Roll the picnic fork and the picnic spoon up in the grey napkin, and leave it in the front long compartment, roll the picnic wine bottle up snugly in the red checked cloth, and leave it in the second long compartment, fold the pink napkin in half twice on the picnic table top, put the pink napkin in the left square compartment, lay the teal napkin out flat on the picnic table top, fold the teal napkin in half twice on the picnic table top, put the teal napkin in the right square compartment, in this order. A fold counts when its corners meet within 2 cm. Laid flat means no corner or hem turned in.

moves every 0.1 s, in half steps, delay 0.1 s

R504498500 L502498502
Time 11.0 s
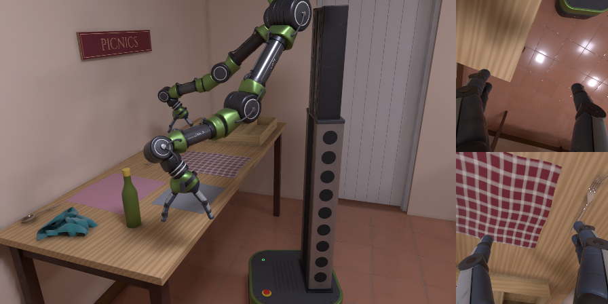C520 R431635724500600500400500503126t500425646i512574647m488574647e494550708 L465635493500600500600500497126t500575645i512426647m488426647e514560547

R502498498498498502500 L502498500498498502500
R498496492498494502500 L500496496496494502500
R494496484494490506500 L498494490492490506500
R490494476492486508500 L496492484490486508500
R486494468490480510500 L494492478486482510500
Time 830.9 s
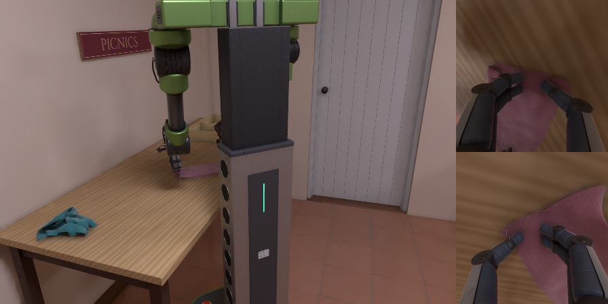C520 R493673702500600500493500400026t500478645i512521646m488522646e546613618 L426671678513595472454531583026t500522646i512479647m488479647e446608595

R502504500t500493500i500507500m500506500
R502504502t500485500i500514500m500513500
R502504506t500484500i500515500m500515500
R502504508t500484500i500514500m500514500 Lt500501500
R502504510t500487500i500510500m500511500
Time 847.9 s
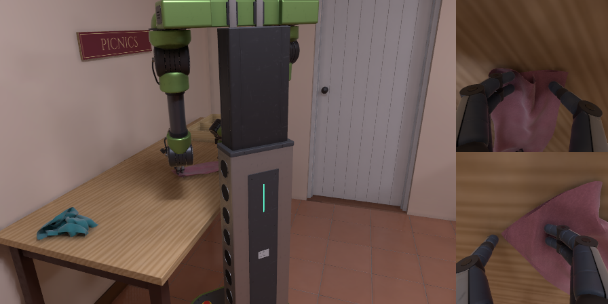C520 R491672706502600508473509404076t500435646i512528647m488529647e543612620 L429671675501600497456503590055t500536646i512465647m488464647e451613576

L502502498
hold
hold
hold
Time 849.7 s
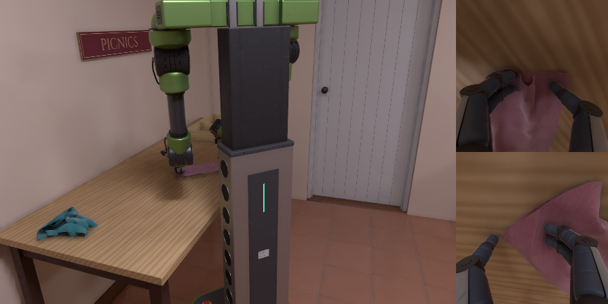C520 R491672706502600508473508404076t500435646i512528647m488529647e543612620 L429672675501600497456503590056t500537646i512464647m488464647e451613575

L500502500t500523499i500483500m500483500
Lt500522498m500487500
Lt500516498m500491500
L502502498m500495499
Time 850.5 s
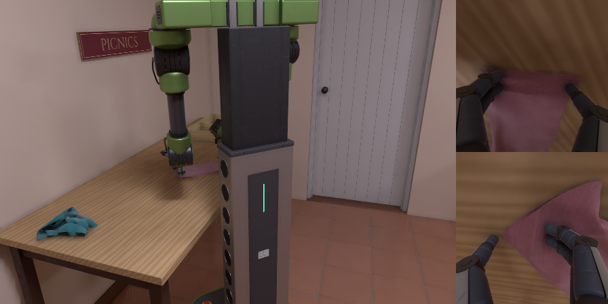C520 R491672706502600508473508404076t500435646i512528647m488529647e543612620 L429673675501600497456503590092t500559645i512450647m488449646e451613575

Lt500482501i500510500m500511500
Li500508500m500508500
Lt500493500i500507500m500507500
hold
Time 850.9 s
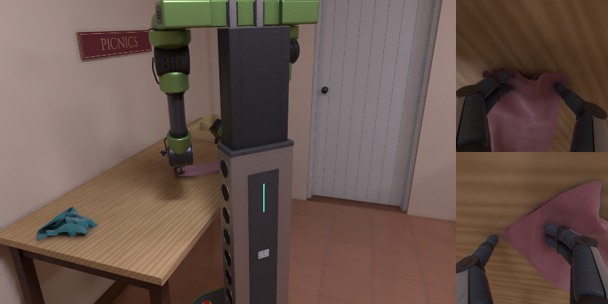C520 R491672706502600508473509404076t500435646i512528647m488529647e543612620 L429673675501600498456502590066t500543646i512460647m488460646e451613575

L502502498i500504500m500504500
Lt500497500m500503500
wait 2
Li500501500
hold
L500498498500500500500t500499500
L502500498
L502502498
L502502498498500498500
hold
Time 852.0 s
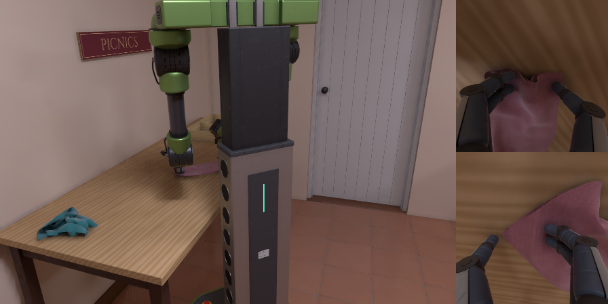C520 R491672706502600508473508404076t500435646i512528647m488529647e543612620 L429673675501600498456502590059t500541645i512464647m488464646e451613575

L502500498
hold
L502500498
L500498498
hold
L500498498
hold
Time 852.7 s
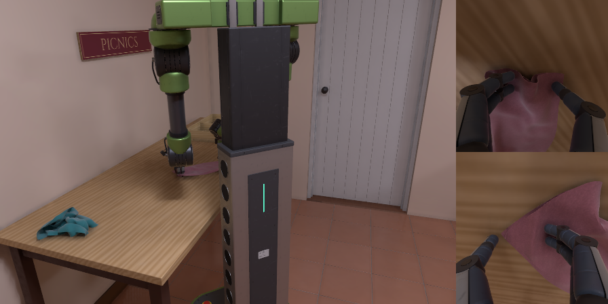C520 R491672706502600508473508404076t500435646i512528647m488529647e543612620 L429672675502600497456504590059t500540645i512464647m488464646e451613576

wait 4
Lt500512500
Lt500513500
Lt500512500
Lt500509500
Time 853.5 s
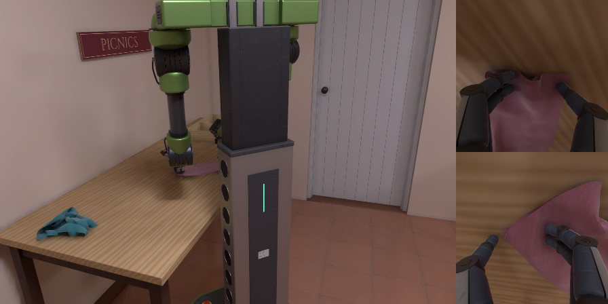C520 R491672706502600508473509404076t500435646i512528647m488529647e543612620 L429672675502600497456504590070t500551646i512464647m488464646e451613576

Lt500507500
Lt500507500
Lt500506500
Lt500506500
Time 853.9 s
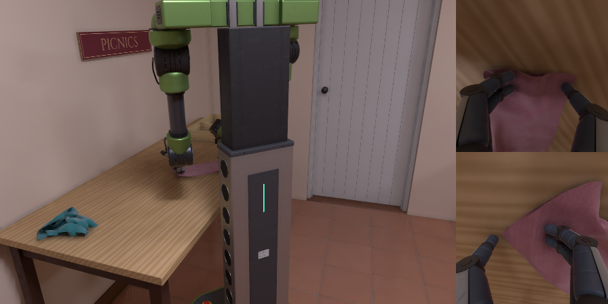C520 R491672706502600508473509404076t500435646i512528647m488529647e543612620 L429672675502600497456503590079t500561646i512464647m488464646e451613576

Lt500505500
Lt500505500
Lt500505500
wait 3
R502496500 L500494500
R502490500 L500488500
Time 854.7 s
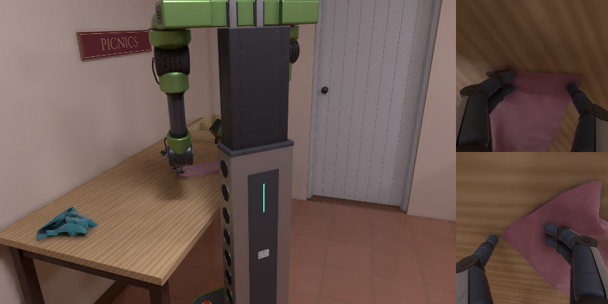C520 R491672706502600508473508404076t500435646i512528647m488528647e543612620 L429672675501600497456503590086t500567646i512464647m488464646e451613575

R502480500 L500478500
R502472498 L500470498
R502464498 L502462498
R502458498 L502456498
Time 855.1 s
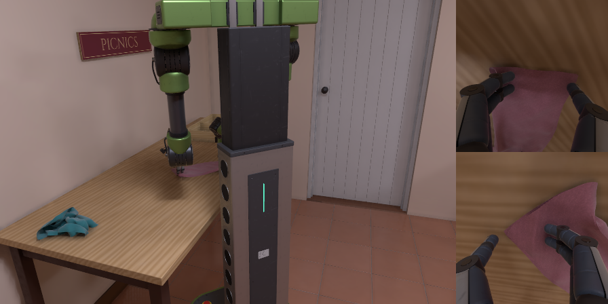C520 R491668706503600508473509404076t500435646i512528647m488528647e543612620 L429668675502600497456504590086t500567646i512464647m488464646e451613575

R500506498 L500506498
hold
L500524498
R500504500
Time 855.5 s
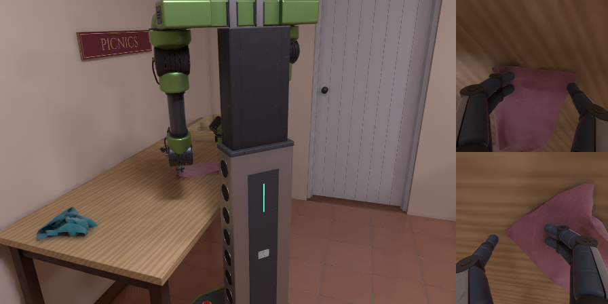C520 R491669706503600508473509404076t500435646i512528647m488528647e543612620 L429669675502600497456504590086t500567646i512464647m488464646e451613576

hold
hold
B500496504
B500490511
B500484518
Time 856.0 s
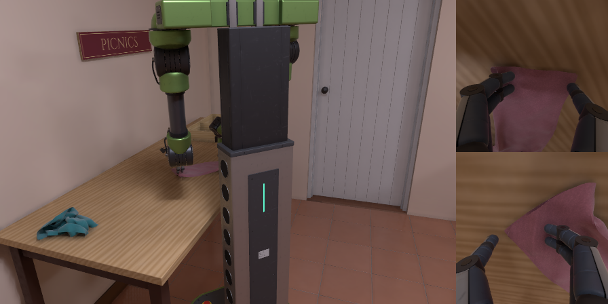C520 R491669706503600509474509404076t500435646i512528647m488528647e544612621 L429669674502600497456504590086t500567646i512464647m488464646e452613575

B501479523
B501473529
B501467536
B502462542
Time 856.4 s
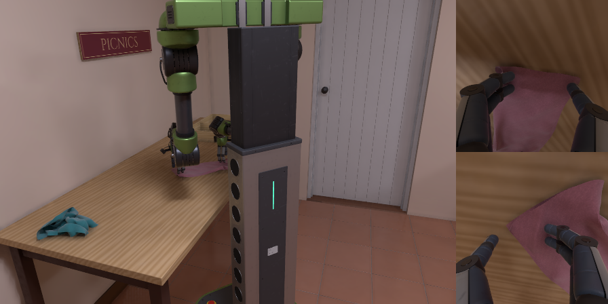C520 R489669709502600509482509402076t500435646i512528647m488528647e549612629 L430669672502600497449504586086t500567646i512464647m488464646e462613575

B503458548
B503453553
B503449558
B504445562
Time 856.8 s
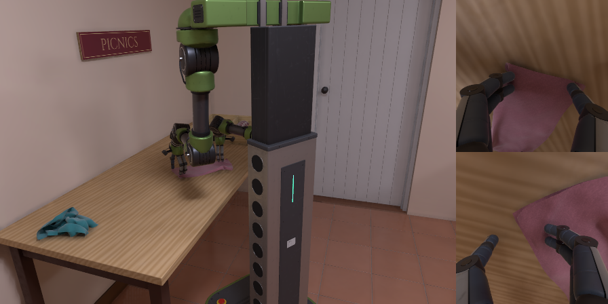C520 R485669713501600509497509400076t500435646i512528647m488528647e557612644 L432669668503600497436504577086t500567646i512464647m488464646e479613578

B504441566
B504438569
B505435572
B505433575
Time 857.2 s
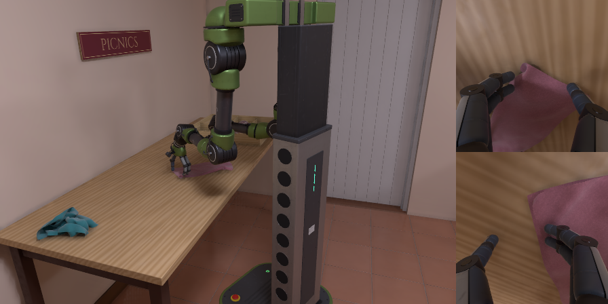C520 R479669718499600509517509402076t500435646i512528647m488528647e563612666 L436669663503600498422504562086t500567646i512464647m488464646e501613584

B505431577
B506430578
B506429580
B506429580
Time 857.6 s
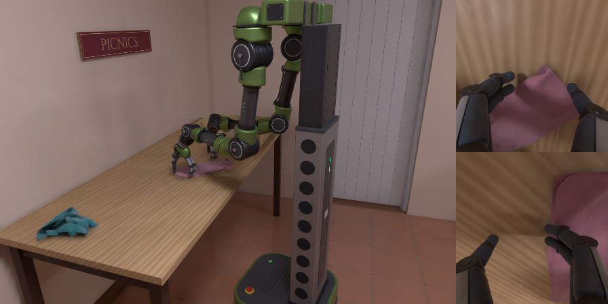C520 R470669722497600508540509409076t500435646i512528647m488528647e564612692 L442669659503600499409504542086t500567646i512464647m488464646e523613598

B506429580
B506430579
B506431577
B505432575
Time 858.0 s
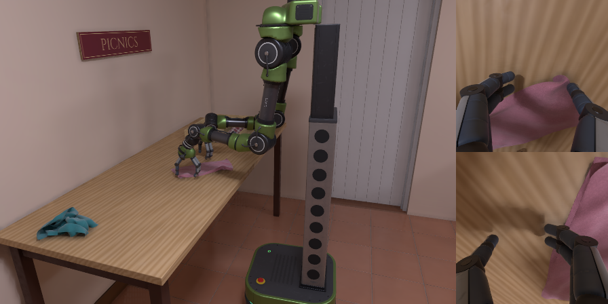C520 R461669724495600507561509421076t500435646i512528647m488528647e559612717 L448669656504600499402504519086t500567646i512464647m488464646e542613616

B505434573
B505437571
B505441567
B504444563
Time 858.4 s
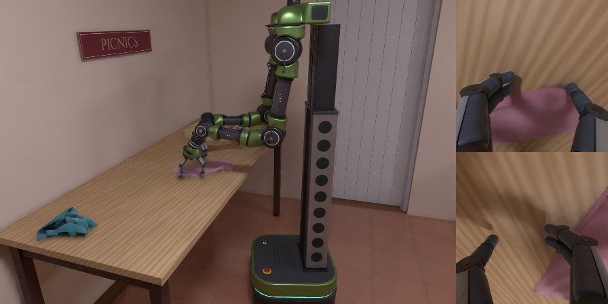C520 R452669724493600506577509436076t500435646i512528647m488528647e550612738 L455669655504600500400504497086t500567646i512464647m488464646e555613636

B503447559
B503452554
B502457549
B502461544
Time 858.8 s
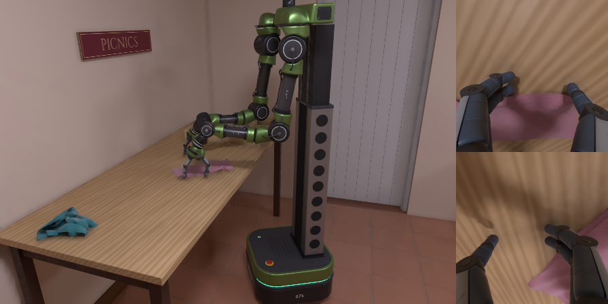C520 R445669723493600505587509451076t500435646i512528647m488528647e539612753 L459669655504600501402504480086t500567646i512464647m488464646e562613653

B501466538
B501471532
B501477525
B501483519
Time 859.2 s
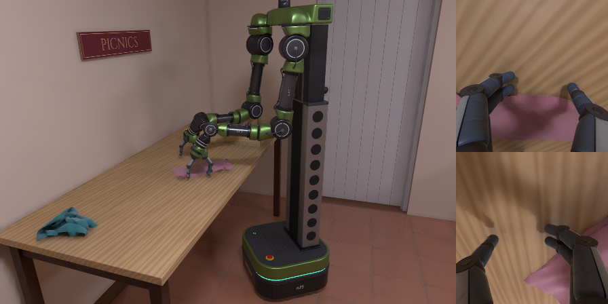C520 R441669721492600504592509461076t500435646i512528647m488528647e532612761 L463669655503600501405504469086t500567646i512464647m488464646e564613664

B500489513
hold
hold
hold
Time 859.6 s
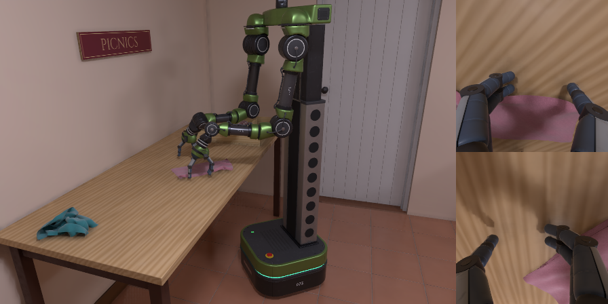C520 R439669721492600503593509463076t500435646i512528647m488528647e530612763 L464669656503600501406504466086t500567646i512464647m488464646e565613666

hold
hold
hold
R502494502t500505500i500502500m500502500 L500494502t500495500i500505500m500505500
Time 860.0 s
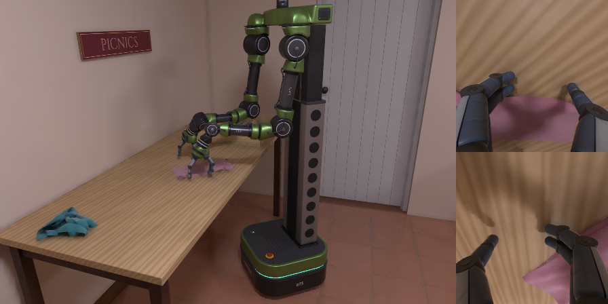C520 R440669720492600504593509463076t500435646i512528647m488528647e531612762 L464669655503600501406504466086t500567646i512464647m488464646e565613666

R502486502t500511500 L500486500t500489500
R502476500 L502476500t500489500i500505500m500505500
R502468500t500510499 L502468500t500489500m500503500
R500462500t500511500 L502462500t500489500
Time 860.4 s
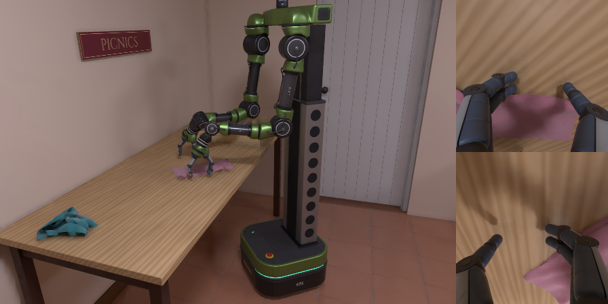C520 R440667720492600504593509463068t500445646i512529647m488530647e531612763 L464667655503600501406504466071t500557646i512469647m488469646e565613666

R500458502t500511500 L502458500t500489500
R500456502500494500500t500512500 L500456500t500489500
R502458500498488500500t500511500 L502458502500502502500t500489500
R510462500496480500500t500512500 L506460504502502504500t500489500
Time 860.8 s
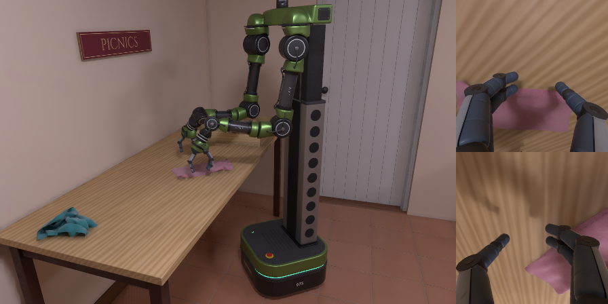C520 R439660720492600503593509465055t500458646i512530647m488530647e531613763 L464660655503600501406503466057t500544646i512470647m488470647e564613666

R518464498496472500500t500501500i500499500m500499500 L512464508502504506500t500488500
R528466496496468500500t500504499i500496499m500495499 L520466514504504506500t500498499i500503499m500503499
R536466492496464500500t500502500i500499500m500499500 L524468520502504506500t500497500i500501500m500501500
R544468487494464500500t500507499i500497499m500497499 L530468526502504506500t500497499i500502500m500502500
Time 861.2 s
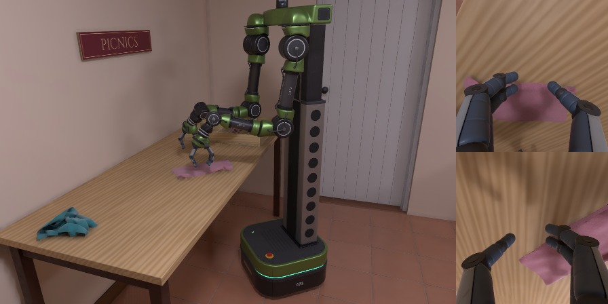C520 R442654720492600500598508480047t500464645i512528646m488528646e535613766 L465654657500600503405501468046t500534646i512471646m488471646e568613666

R550468485494464500500t500503500i500502500m500503500 L534470532502504506500t500491498i500505499m500505499
R558470481494464498500t500503500 L538470538504504506500t500499500i500501500m500501500
R566474479496464498500i500503501 L544472541504504506500t500500501i500498500m500498500
R574476477496466498500 L549474543504504506500t500502501
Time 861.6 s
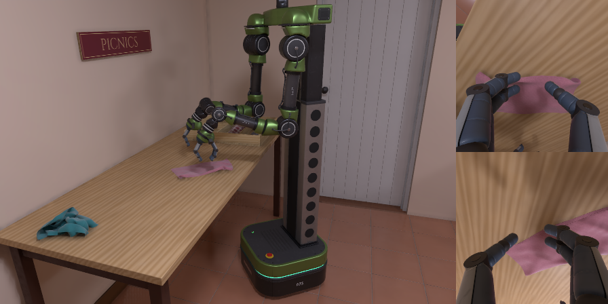C520 R451649717493600495600507500043t500469645i512529646m488529646e541614770 L471649662496600504405498470039t500530645i512474646m488474646e575614667

R580480477494466500500 L555476547504504506500
R588482475494466500500 L557480549502504506500
R592484475494466500500 L559484553502504506500
R586486475496468498500 L555488549502504506500
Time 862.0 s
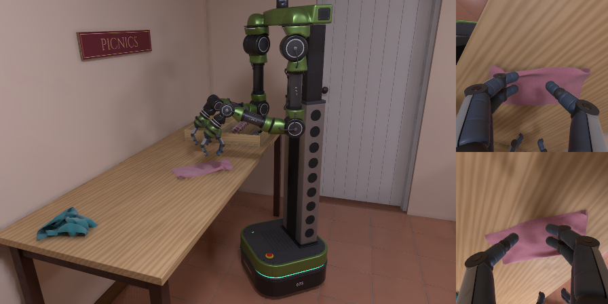C520 R464646712494599491598508520044t500469645i512530647m488530646e549613777 L479645670493600506404495472043t500531645i512471646m488471646e585613666

R578490479496472498500 L549490543504504506500
R562492483496478498500 L540492536
R548496487496484498500 L530496528502502502500
R528496492 L520498518
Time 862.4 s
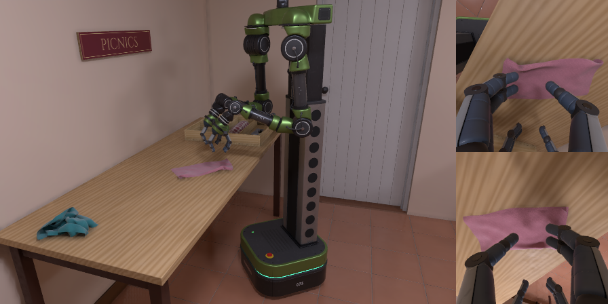C520 R476644709496599489594508534044t500469645i512530647m488530646e553613782 L487644677490599507404492474043t500531645i512471646m488471646e592612664

L510498510
hold
hold
hold
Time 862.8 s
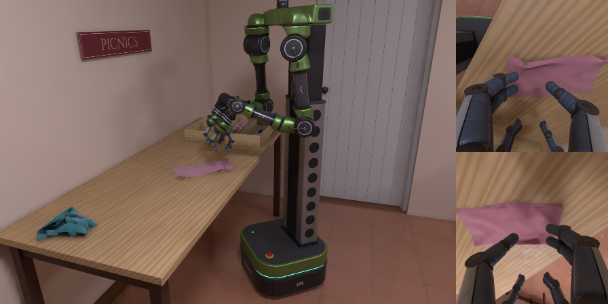C520 R479644708497599488593508537044t500469645i512530647m488530646e553612783 L489644678490599507404492474043t500531645i512471646m488471646e593612664

R510502504t500504500i500495500m500496500 L506504504t500496500i500504500m500503500
R518506506t500505500 L512508508t500495500m500504500
R530512510502500498500i500495500m500496500 L522516516502502498500t500495500i500504500
R538518512502500496500t500501500i500499500m500499500 L528522520502502496500t500496500i500504500m500504500
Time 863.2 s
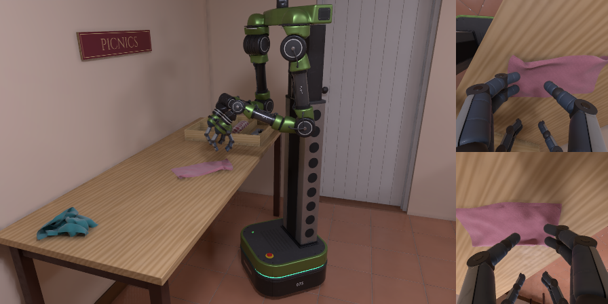C520 R481645709497599488593507537036t500474645i512526647m488527646e554612785 L490645680490599508404493475036t500527645i512474646m488474646e594612663

R546526515502498494500t500504499i500497499m500497500 L534530524t500497499i500502500m500501500
R548532515502498494500t500501500i500498500 L536536526502500494500t500499500i500502500m500502500
R548538515502498494500t500504499i500496499 L536540524502500494500t500496499i500502500m500502500
R544542515502500494500t500500501i500499500 L534542524502502494500t500500501i500501500m500501500
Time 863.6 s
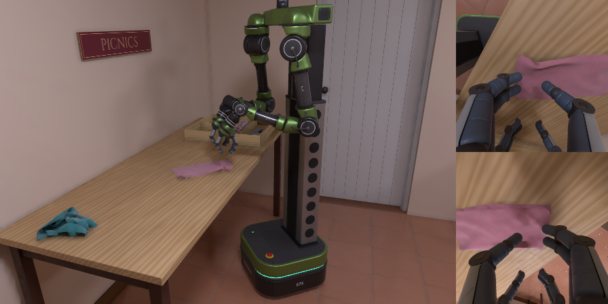C520 R488650711500599489593504538031t500476645i512523646m488524646e558611790 L496651684493599509403496475031t500524645i512476646m488476646e598611661

R538544514502500494500t500504499i500497499m500498499 L530544520502502494500t500497500i500503500m500502500
R532544510502500494500t500499501i500501501m500500501 L526546516504502494500t500502501i500499501m500500501
R526546508502498494500 L520546512504500494500i500499500
R520548504502498494500 L514548510504500494500t500502500
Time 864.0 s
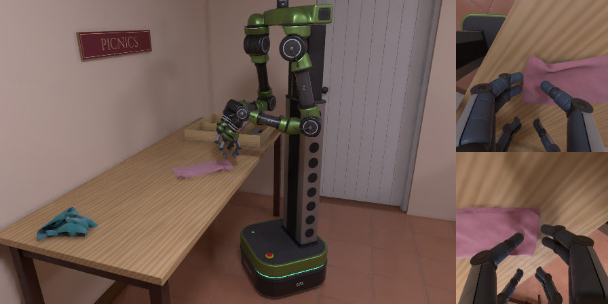C520 R494658713504599490593500538030t500477645i512523647m488524647e560609794 L500658686497599510403500476030t500524646i512477647m488477647e601610659

R514548502 L508550506
R508548502502500496500 L504550502500500496500
R504546502 L500546500
R502542502 L500540500
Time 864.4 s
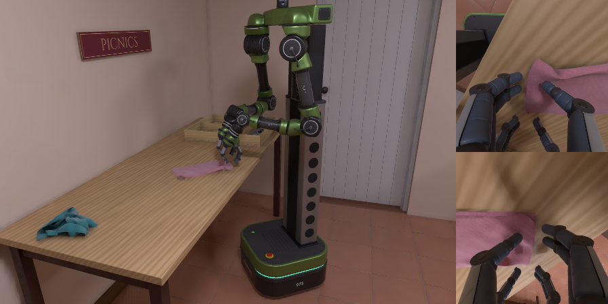C520 R496666713506599491592498538031t500476646i512524647m488524647e560609794 L501667687500599511403502476031t500524645i512476646m488476647e601610659

R500536502 L500532500
R500526502 L502524500
R500514502 L502514502
hold
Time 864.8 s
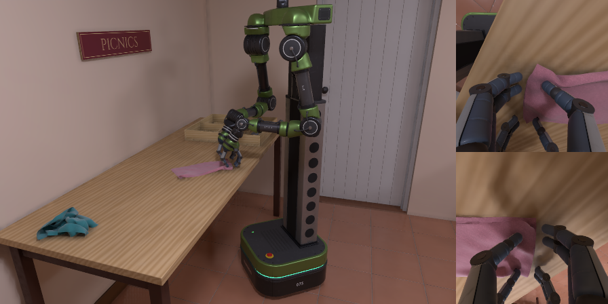C520 R496671714507599491592497538031t500476646i512524647m488524647e560609794 L501671687500599511403502476031t500525645i512476646m488476647e600611659

hold
L500500500
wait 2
R502500500
hold
R502502500 L502502500
R502504500 L502504500
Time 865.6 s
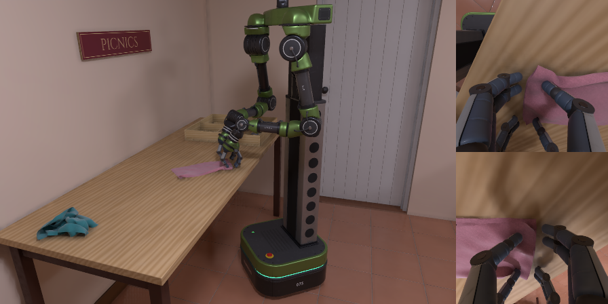C520 R496671714506599491592497538031t500476646i512524647m488524647e560609794 L501672687500599511403502476031t500524645i512476646m488476647e600611659

R502506500 L502506500
L502506502
R500506500 L500506502
hold
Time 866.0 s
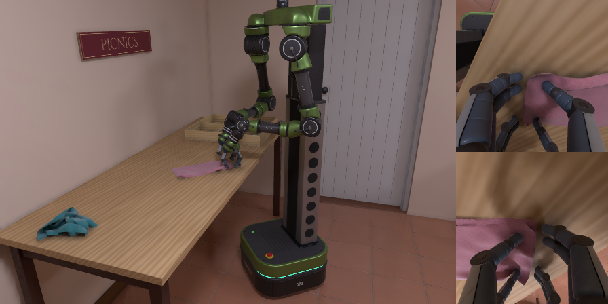C520 R496672714506599491592497538031t500476646i512524647m488524647e560609794 L501673687499599511403502476031t500524645i512476646m488476647e600611659

R502504500 L502504500
R502502500 L502504500
Lt500501501
Rt500499500
Lt500502501
Ri500500499
hold
R500504500
L502506500
Rt500499500
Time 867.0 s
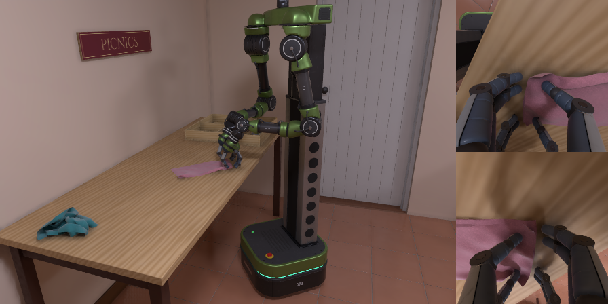C520 R496673713506599491592498538031t500476645i512523646m488524647e560609794 L501673687499599511403501476030t500524645i512476646m488476647e600611659

R502504500 Lt500503501
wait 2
R500504500t500503500i500497500m500495499 Lt500497501i500504501m500505500
R496504498t500504500i500496500m500494499 L498506500t500496500i500504500
R492504496 L494506498t500495500i500505500m500506500
R492506496t500504500i500496500m500495500 L492506496t500495500i500506500m500506500
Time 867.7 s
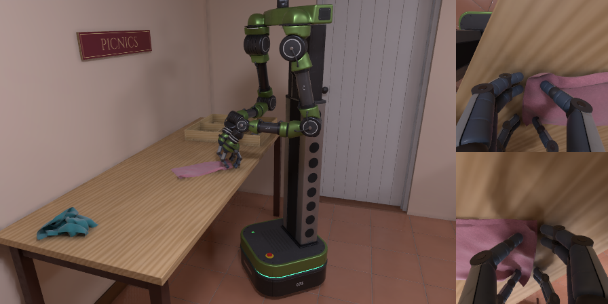C520 R495673713506599491592498538025t500478645i512521646m488519646e559610794 L500673687499599511403501476024t500521645i512479647m488481647e600611659

R492506498t500504500m500496500 L492506496t500495500m500506500
R492504498t500503501i500496501m500496501 L492504496t500496500i500505500m500506500
R492504498t500503501m500495500 L494506496t500495500i500505500m500506500
R492506498t500504500i500496500m500495500 L494506496i500506500m500506500
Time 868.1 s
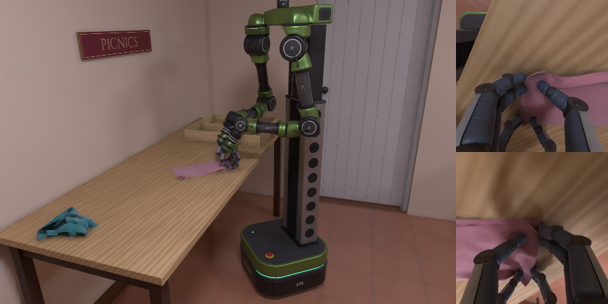C520 R494673713506599491592497538018t500483645i512519647m488515647e559610792 L499673687499599511403502476013t500515645i512483647m488487647e598611660

R490506498t500505500i500495500m500494500 L494506496t500496500i500505500m500506499
R490506498t500505500i500494500m500495500 L492506496t500496500i500505500m500506499
R492504498t500504500m500494500 L492506496t500495500i500506499m500506499
R494504498t500505500i500495500m500494499 Li500506500m500505500
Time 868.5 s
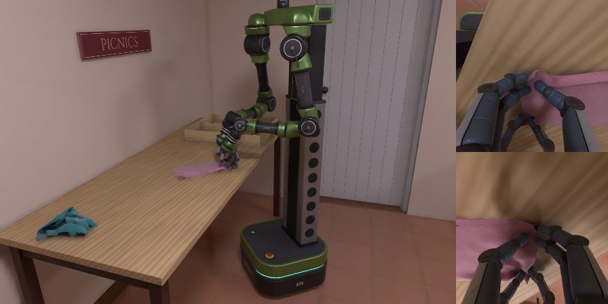C520 R493673713507599492592497538009t500487645i512517647m488509647e558610791 L498673686500599511403502476004t500511645i512486647m488493647e598611661

Rt500505500i500494500m500494500 Lt500495500m500505500
Rt500505500m500493499 Lt500495500i500506500m500506500
R498506500t500505500i500495500m500493499 L498506498t500494500i500507499
Rt500506500i500494500 Lt500499499m500503499
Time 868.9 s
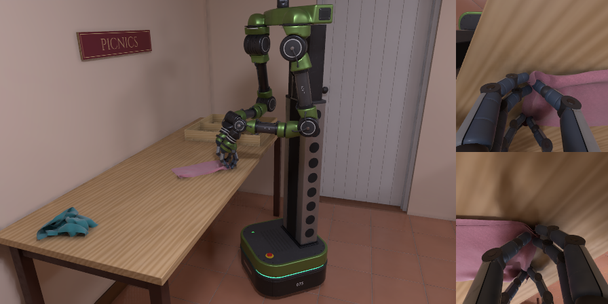C520 R492672712506599492592498538002t500491646i512513647m488507648e558610791 L498672686500599511403502476001t500509647i512487648m488494649e597611661

R500506500t500501499 L500506498i500508499
Ri500494500m500496498 Lt500494498i500506498m500507497
Ri500494499 Lt500489496i500508497m500509496
Rm500496498 Lt500485494i500510495m500512495
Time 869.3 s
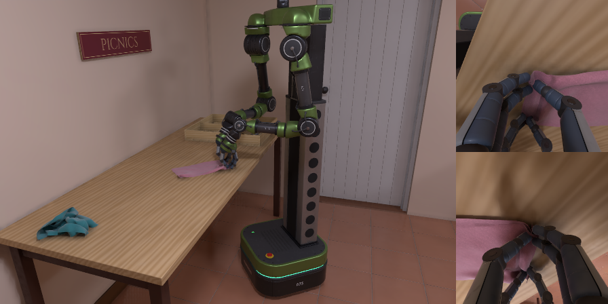C520 R492672712506599492592497538000t500490646i512507647m488505648e558610791 L498672686499599511403502476000t500508646i512489647m488495648e597611661

Ri500494500 Li500511495
Rt500501500
Ri500494500 Lm500513494
Ri500495499
R498506500t500506498i500495498m500494498 L500504500
R498502500t500511495i500492496m500491496 L500500500
R498498500t500513494i500490495m500489495 L500494500
R498490498 L498488500502502498500
